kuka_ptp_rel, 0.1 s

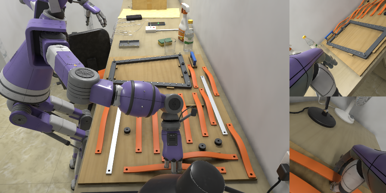R joints 109 79 -95 69 57 -81 107, 408 -678 812, 0 0 -100, -33 -94 0, 21, tips 15 28 125, 24 65 126, 7 65 126, -10 40 66. L joints 99 125 -62 135 122 -53 -28, 304 357 986, 0 0 -100, -82 57 0, 96, tips 15 12 123, 21 -106 124, 4 -106 125, -13 -107 122. Torso joints 349. Base. Camera 182 -1101 1479, 23 76 -61, 95 -31 -3

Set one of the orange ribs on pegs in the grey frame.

R: GRIP(6.4)
R: SET_thumb({thumb_x 0.5, thumb_y 3.0, thumb_z -1.6})
R: SET_middle({middle_x 0.1, middle_y -0.3, middle_z -1.0})
R: SET_ring({ring_x 0.1, ring_y 0.4, ring_z -1.6})
